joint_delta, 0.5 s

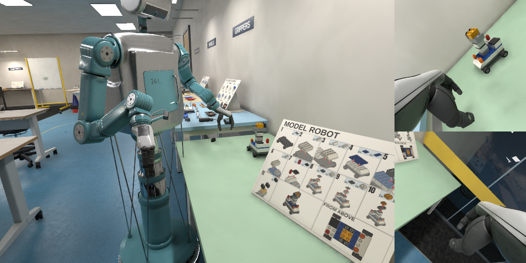R joints -9 13 -1 134 -16 -96 45, 345 -328 167, 1 0 -100, 71 -70 1, 15, tips 15 26 124, 15 68 125, 7 44 74. L joints -44 52 1 135 -5 -70 84, 246 396 112, 1 1 -100, -78 -63 -1, 32, tips 15 -14 124, 15 -79 126, 6 -43 74. Torso joints 397. Base. Camera 825 -777 458, -54 80 -27, 84 55 -4

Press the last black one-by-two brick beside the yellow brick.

R499500500500500500500499t500500500i500500500m500500500 L464379511463421447608501t501500500i501500500m500500499
